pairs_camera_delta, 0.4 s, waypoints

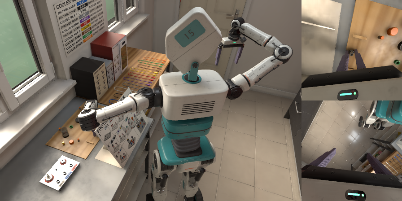R 497 -251 1453, -3 76 65, -98 10 -16, 128. L -353 223 1463, -3 76 65, -100 -1 -3, 24. Base. Camera 1156, 3 -76 -65

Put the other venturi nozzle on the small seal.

L: position x=+0 y=-3 z=-3 rotation rx=+0.1 ry=+0.0 rz=+0.0 grip=-24
